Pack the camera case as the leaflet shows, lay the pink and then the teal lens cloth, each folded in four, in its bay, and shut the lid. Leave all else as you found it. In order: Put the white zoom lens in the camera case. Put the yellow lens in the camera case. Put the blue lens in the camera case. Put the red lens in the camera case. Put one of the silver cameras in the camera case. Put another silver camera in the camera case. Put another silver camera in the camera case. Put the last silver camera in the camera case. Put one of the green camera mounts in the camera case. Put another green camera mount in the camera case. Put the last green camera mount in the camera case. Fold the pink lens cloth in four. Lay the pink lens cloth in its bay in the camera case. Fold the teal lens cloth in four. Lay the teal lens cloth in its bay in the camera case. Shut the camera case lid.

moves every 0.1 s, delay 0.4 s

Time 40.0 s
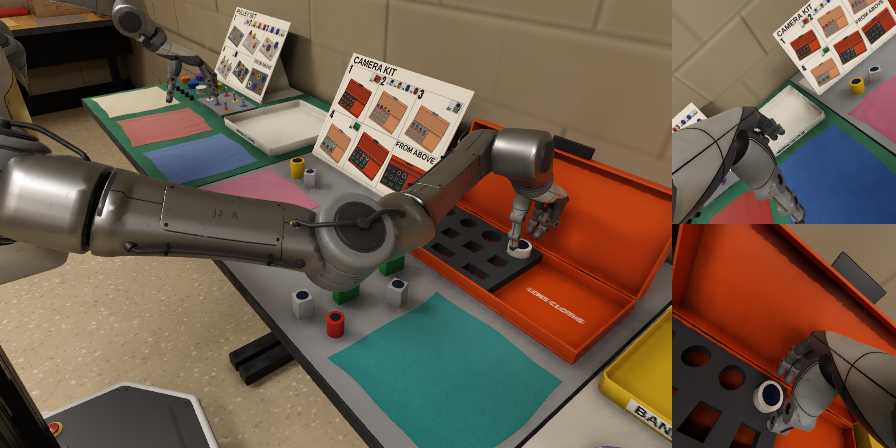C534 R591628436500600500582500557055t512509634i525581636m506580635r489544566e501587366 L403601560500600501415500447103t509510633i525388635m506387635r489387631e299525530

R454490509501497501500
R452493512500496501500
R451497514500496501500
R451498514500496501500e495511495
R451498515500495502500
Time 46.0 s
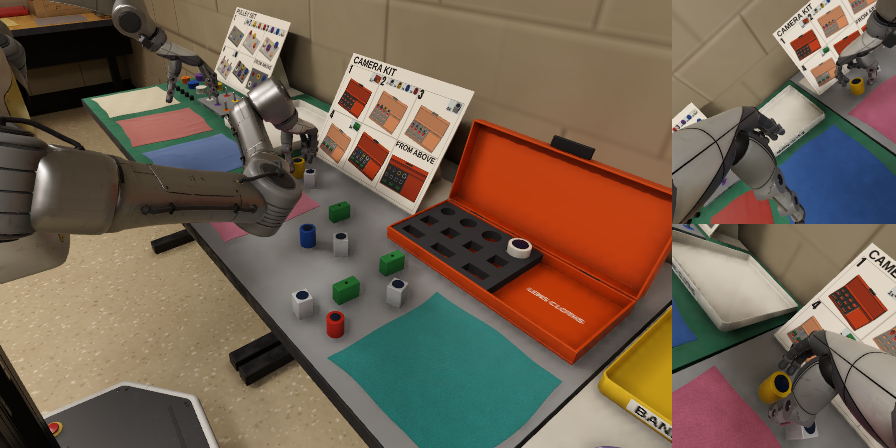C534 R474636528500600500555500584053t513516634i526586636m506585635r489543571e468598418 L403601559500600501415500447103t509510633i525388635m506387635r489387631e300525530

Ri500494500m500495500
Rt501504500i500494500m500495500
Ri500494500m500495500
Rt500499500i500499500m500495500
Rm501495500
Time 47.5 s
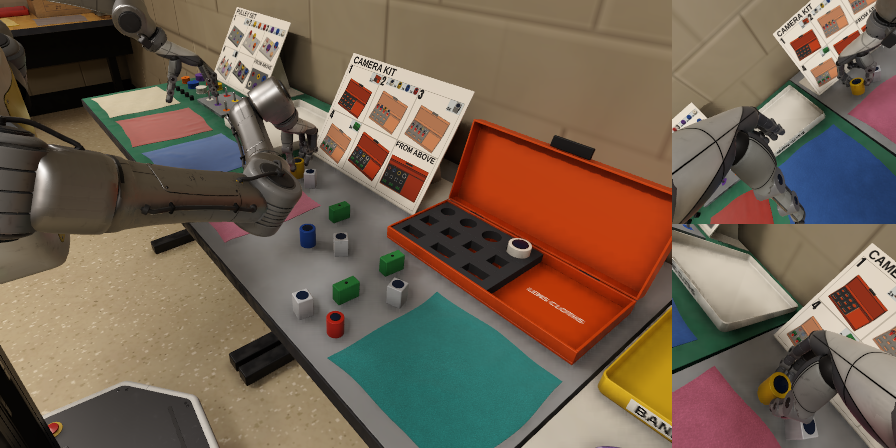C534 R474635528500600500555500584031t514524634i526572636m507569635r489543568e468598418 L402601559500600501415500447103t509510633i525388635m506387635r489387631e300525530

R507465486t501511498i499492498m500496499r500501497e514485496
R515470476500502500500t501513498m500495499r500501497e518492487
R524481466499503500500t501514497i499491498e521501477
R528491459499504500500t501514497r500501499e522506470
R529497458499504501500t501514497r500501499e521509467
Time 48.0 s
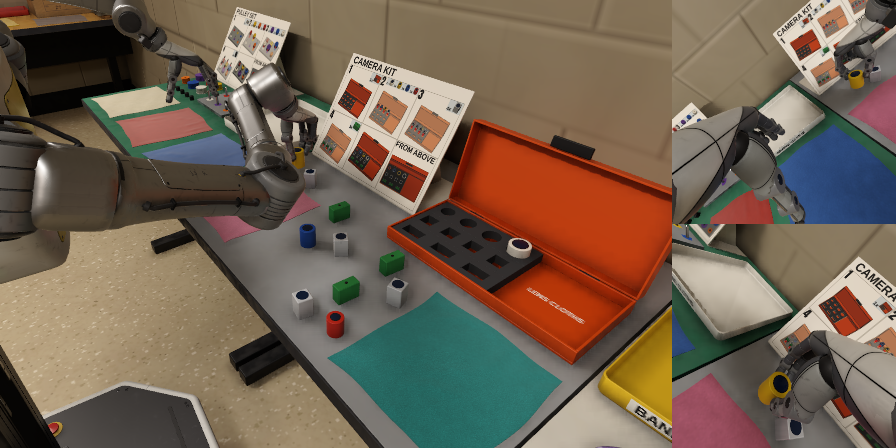C534 R475626527500600501556499583030t514524634i526572635m507569634r489544564e471594418 L402601560500600501415500447103t509510633i525388635m506387635r489387631e300525530

R529499458500504501500t501514497e519508467
R530499458499504500500t501514497
R530498457499504500500t501514497
R530499457499504500500t501514497
R530500457499504500500t501514497
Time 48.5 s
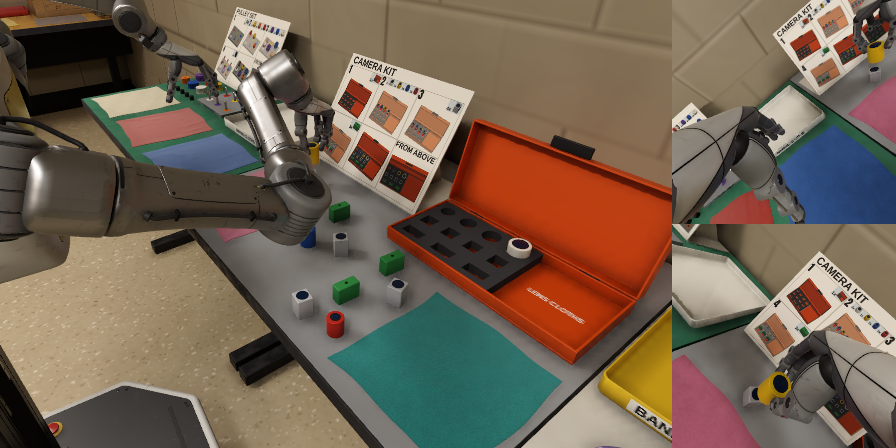C534 R487618510500600501560499580030t514524634i526572636m507569635r489546561e482595405 L403601559500600501415500447103t509510633i525388635m506387635r489387631e300525530

R530499457500504500500t501514497
R529499457500504500500t501514497
R529498458499504500500t501514497e511500464
R529498458499504500500t501514497e511497465
R528498458499504501500t501514497
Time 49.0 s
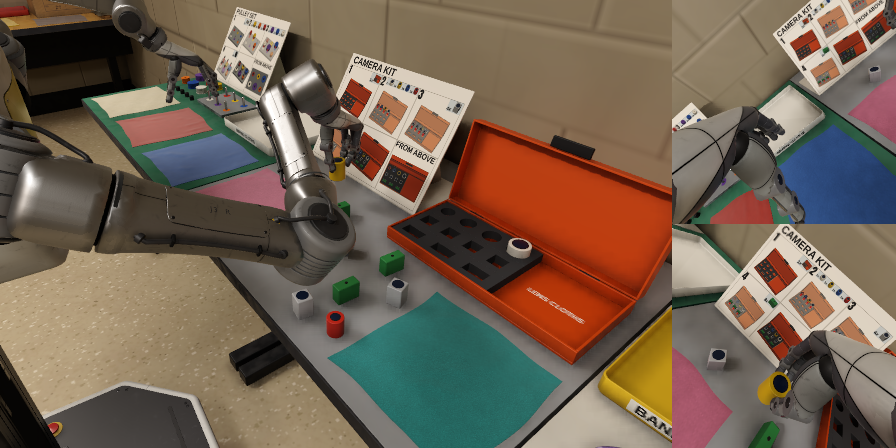C534 R502618489500600500566499575030t514524634i526572636m507569635r489546560e490599386 L403601559500600501415500447103t509510633i525388635m506387635r489387631e300525530

R528498457500504501500t501514497
R529498458500504500500t501514497
R533499463500504500500t501514497
R538499470500504500500t501514497
R543501478499504500500t501514497
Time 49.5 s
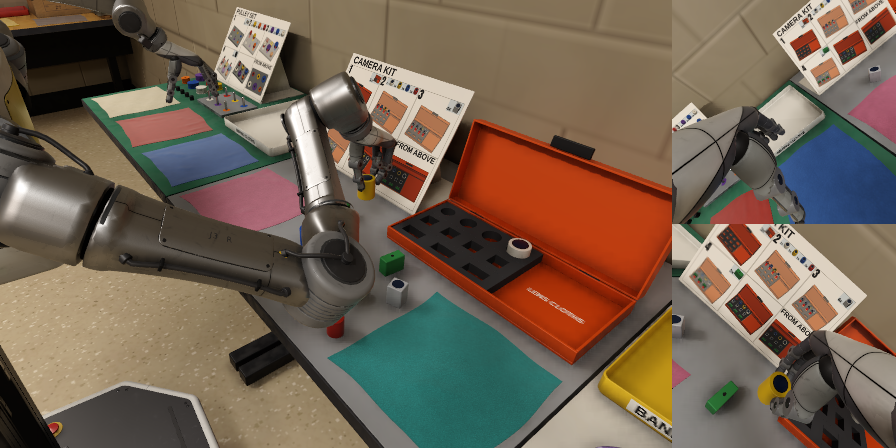C534 R518617467500600500571500570030t514524634i526572636m507569635r489546560e495600366 L403601559500600501415500447103t509510633i525388635m506387635r489387631e299525530

R547502486499504500500t501514497
R549501493500504499500t501514497
R550501497501504499500t501514497
R550500498501504499500t501514497
R550500497500504499500t501514497
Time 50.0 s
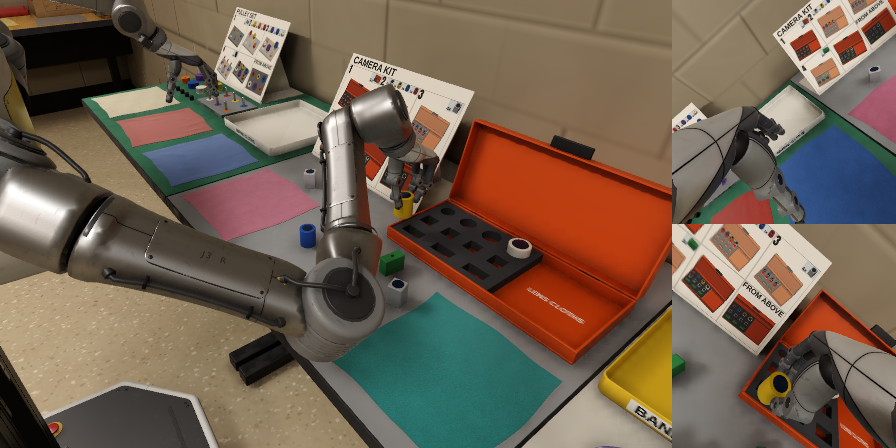C534 R537617450500600500576500565030t514524634i526572636m507568635r489546560e497598352 L403601559500600501415500447103t509510633i525388635m506387635r489387631e299525530

R548502497500504499500t501514497
R545505498t501514497
R537510500501503498500t501514497
R526514501t501514497
R514516501t501514497
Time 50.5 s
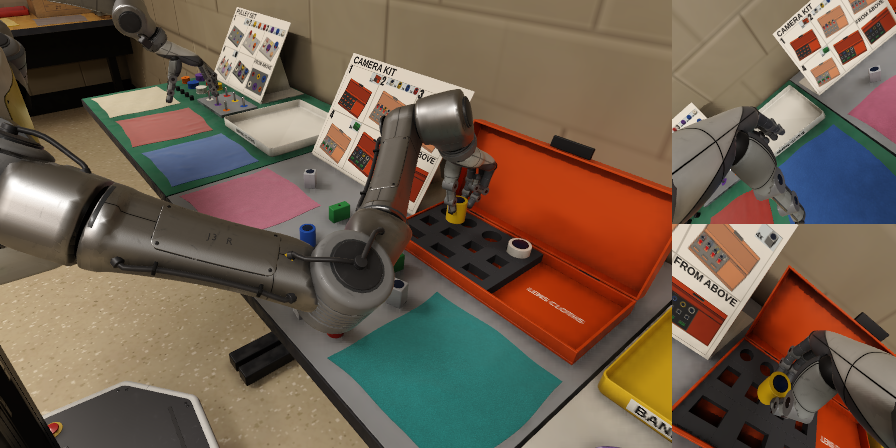C534 R563619448499600500580501560030t514524634i526572636m507568635r489546560e500591359 L403601559500600501415500447103t509510633i525388635m506387635r489387631e299525530

R507513501t501514497
R502509501t501514497
Rt501514497
Rt501514497
Rt501514497
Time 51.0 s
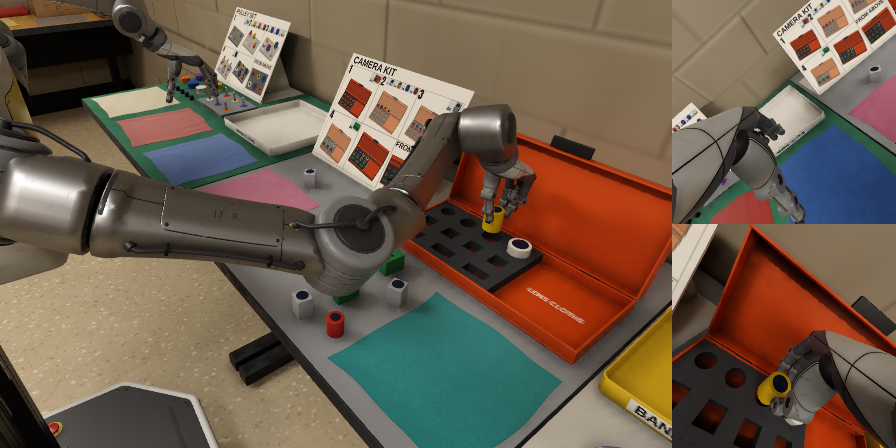C534 R580625448499600500582501557030t514524634i526572636m507568635r489546560e501587369 L403601560500600501415500447103t509510633i525388635m506387635r489387631e299525530

Rt501514497
R500500498t501514497
R500502498t501514497
R500504498t501514497
R500504498t501514497
R500504498t501514497
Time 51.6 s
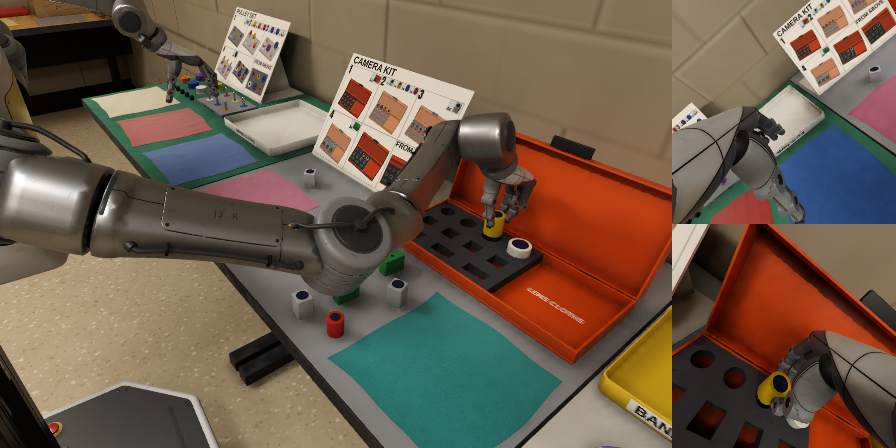C534 R581627449500600500582500557030t514524634i526572636m507568635r489546560e500588370 L403601559500600501415500447103t509510633i525388635m506387635r489387631e299525530

R500504499t501514497
R500506499t501514497
R500497499t501514497
Rt501514497
Rt501514497
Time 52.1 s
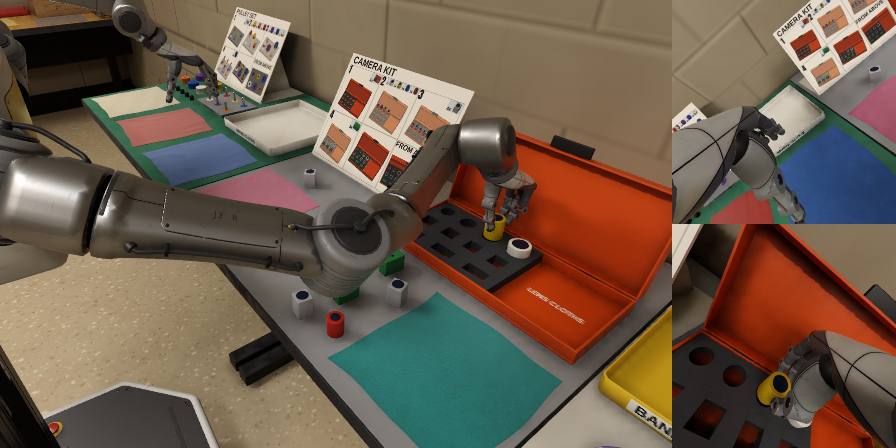C534 R582629448500600500582500557030t514524634i526572636m507568635r489546560e500589370 L402601559500600501415500447103t509510633i525388635m506387635r489387631e299525530

Rt501514497
Rt501514497
Rt501514497
R499500499t501514497
R499501500t501514497
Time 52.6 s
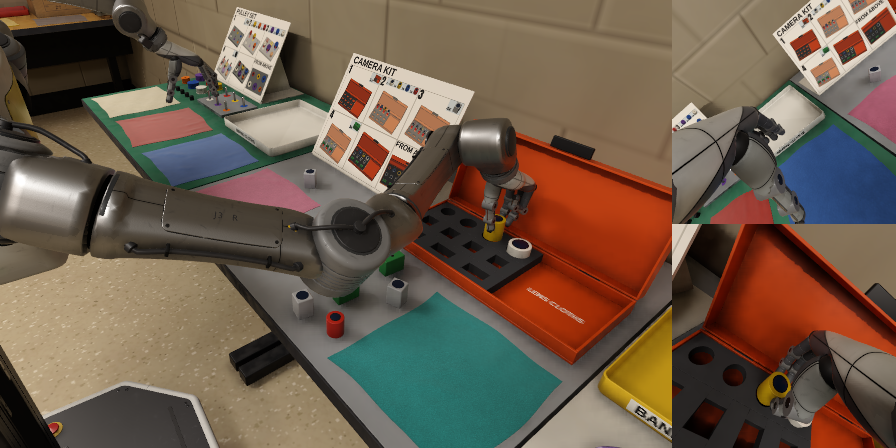C534 R582630448500600500582500557030t514524634i526572636m507568635r489546560e500589370 L403601559500600501415500447103t509510633i525388635m506387635r489387631e299525530

R499503500t501514497
R499504500t501514497
R499504499t501514497m500497499
R500504499t501514497
R500504499t501514497
R500505499t501515497
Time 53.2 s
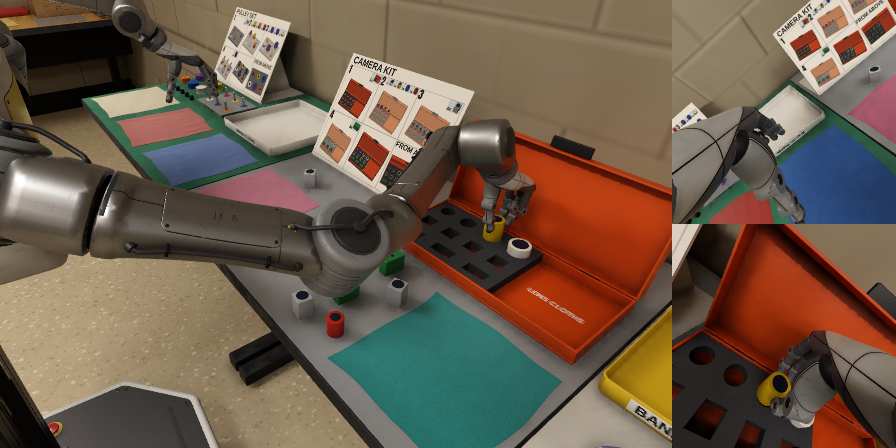C534 R581630448500600500582500557030t514524634i526571636m507568635r489546560e500589370 L402601559500600501415500447103t509510633i525388635m506387635r489387631e299525530

R500505499t501515497
R500504499t501515497
R500503500t501515497
Rt501515497
Rt501515497
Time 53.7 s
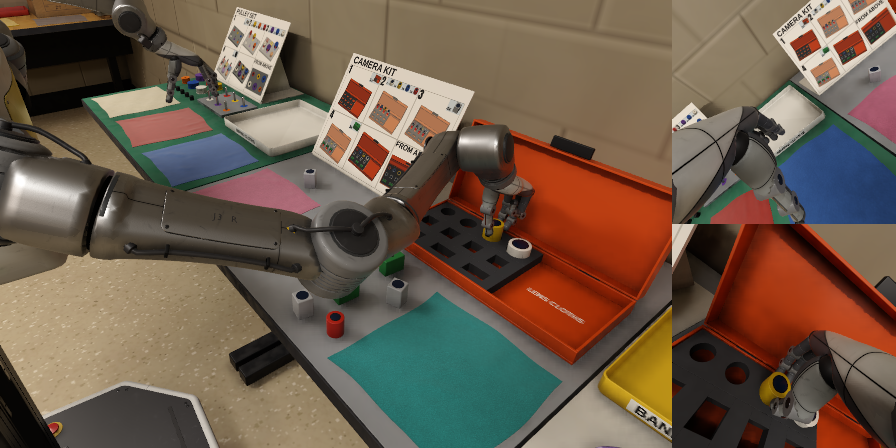C534 R581633448500600500582500557030t514524634i526571636m507568635r489546560e499590371 L402601559500600501415500447103t509510633i525388635m506387635r489387631e299525530

Rt501515497
Rt501515497
R500499499t501515497i499493498
Rt501515497
Rt501515497
Rt501515497
Rt501510499i499495499m500499500
Rt500502500i500499500
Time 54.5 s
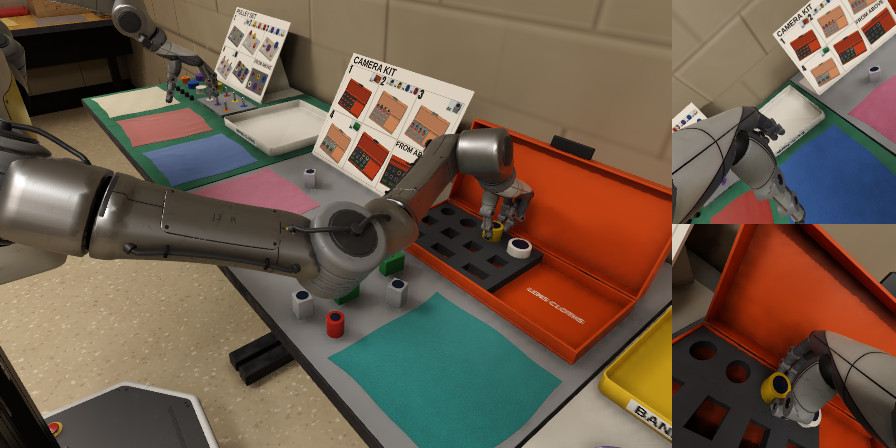C534 R582634449500600500582500557030t514523634i526571635m507567635r489546560e499590371 L402601559500600501415500447103t509510633i525388635m506387635r489387631e300525530

Rt500499500i500501500m500501500
R499500499
Ri500501500m500502500
Rt500500499i500502500
Rt500497500i500504500m500504500
Rt499494500i500510500m500510500r500498504
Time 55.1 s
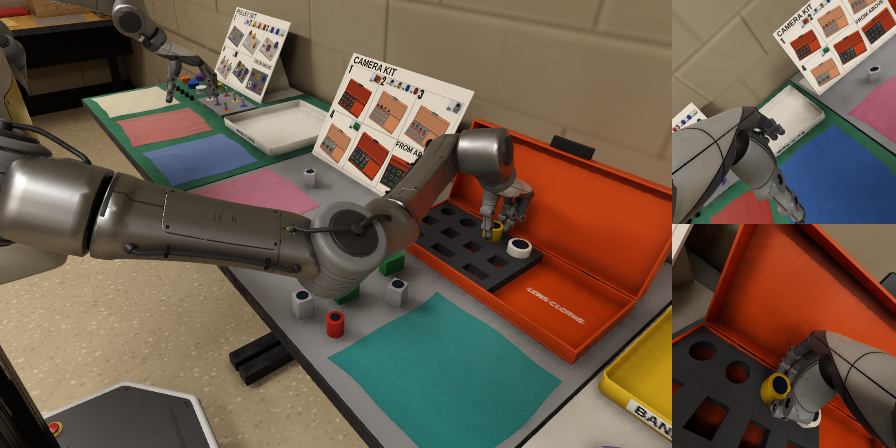C534 R582634449500600500582500557032t514521634i526571636m507567635r489546560e499590371 L403601559500600501415500447103t509510633i525388635m506387635r489387631e299525530

Rt499492500i500511500m500514500r500497507
Rt499496500m500511500r500497507
Rt500499500i500505500r500499506
Rt500503500i500505500r500500504
Ri500505500
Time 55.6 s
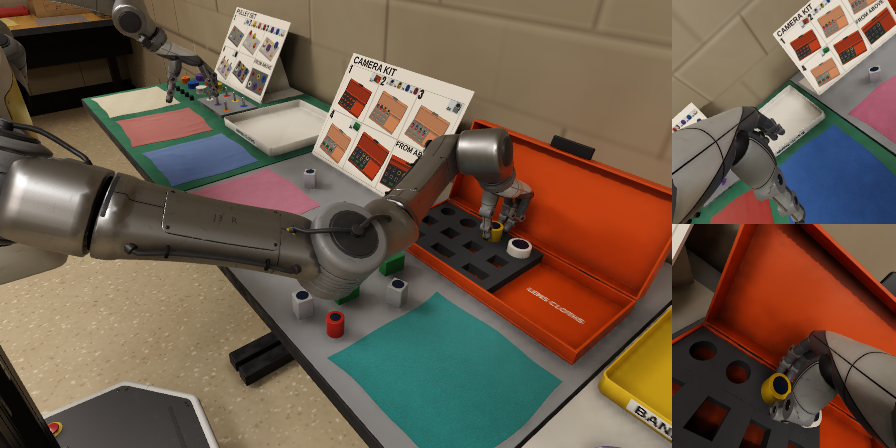C534 R582634449500600500582500557041t513518634i526577636m507573635r489546561e499591371 L403601559500600501415500447103t509510633i525388635m506387635r489387631e299525530

Rt500503500i500506500
Ri500506500r500500501
Ri500507500
Ri500507501
R500499499i500504501
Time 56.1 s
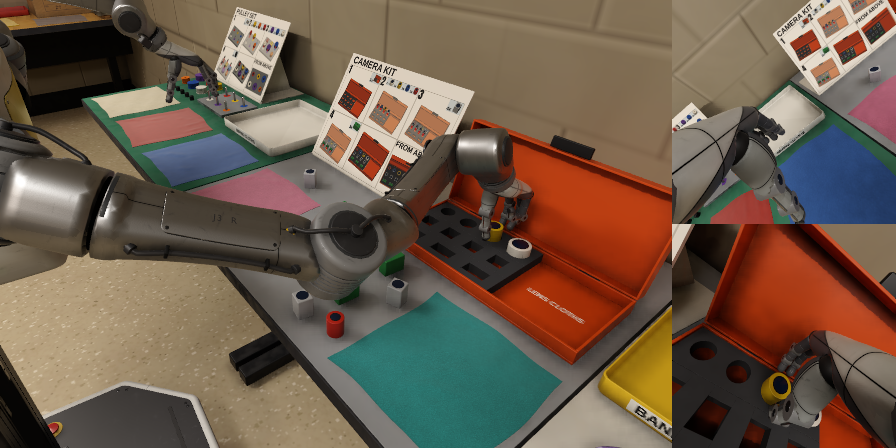C534 R581634449500600500582500557051t513516634i525582635m507584635r489543571e499591371 L402601559500600501415500447103t509510633i525388635m506387635r489387631e299525530

R499494499i500498500
R498488499i500496500m500501501
R496480498
R491476497500499501500
R479476496501498501500
R467481496501496500500
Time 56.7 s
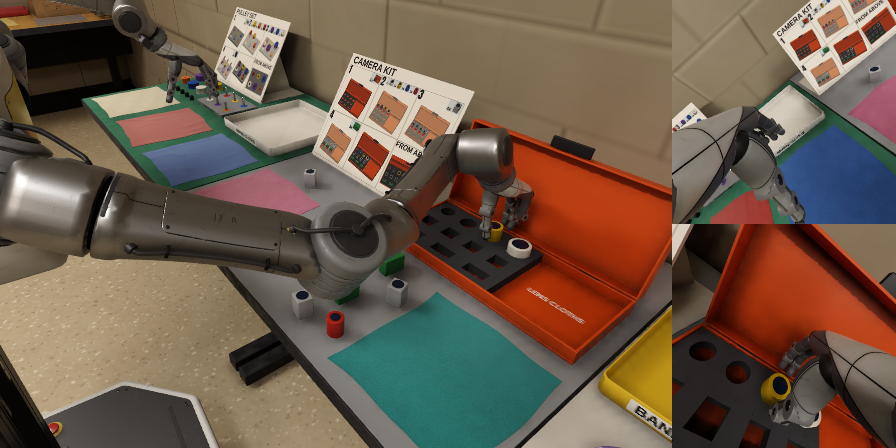C534 R582633449500600500582500557053t513517634i525588636m507584635r489543571e499590371 L403601559500600501415500447103t509510633i525388635m506387635r489387631e299525530

R457488497500494500500
R452494499500492501500
R450498500500491502500
R450500501499491502500
R451500501499491501500e496509485
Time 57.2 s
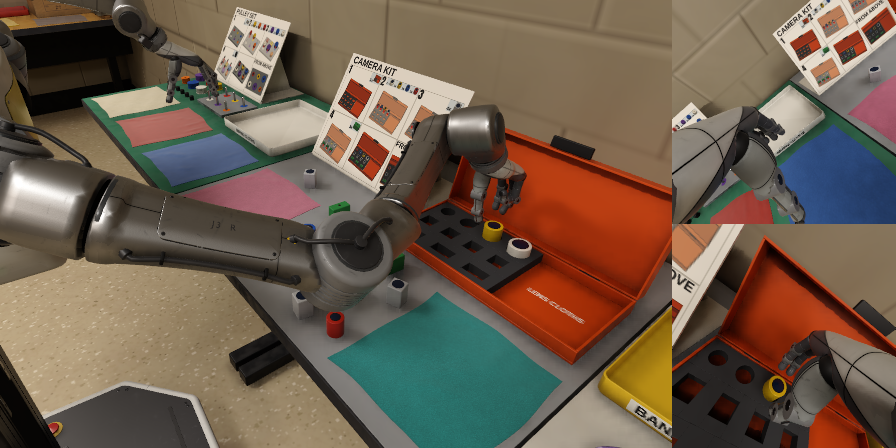C534 R573623448501600501581499559052t513517634i525585636m507585636r489543571e500591363 L403601559500600500415500447103t509510633i525388635m506387635r489387631e299525530

R451500500500491501500
R450500500500490501500
R449500500500490502500
R449501501500491502500
R449502502500491501500
